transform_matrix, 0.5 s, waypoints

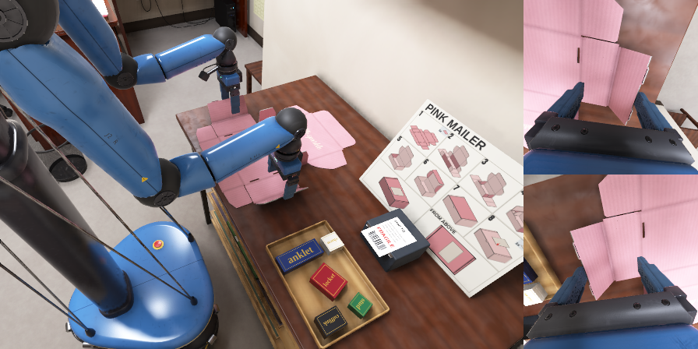R 486 -161 73, 0 7 -100, 2 100 7, 92. L 492 235 74, 0 -7 -100, 1 100 -7, 91. Base. Camera 171 -642 764, 30 58 -76, 90 -44 3
right matrix: -1.000 0.022 0.002 0.486 0.022 0.997 0.070 -0.161 -0.001 0.070 -0.998 0.073; gripper: 0.092
left matrix: -1.000 0.012 0.004 0.492 0.012 0.997 -0.071 0.235 -0.004 -0.071 -0.997 0.074; gripper: 0.091
base: 0.000 0.000 0.000

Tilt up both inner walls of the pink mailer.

right matrix: -1.000 0.016 0.002 0.486 0.016 0.994 0.107 -0.155 -0.001 0.107 -0.994 0.075; gripper: 0.090
left matrix: -1.000 0.012 -0.005 0.491 0.012 0.994 -0.112 0.229 0.003 -0.112 -0.994 0.074; gripper: 0.090
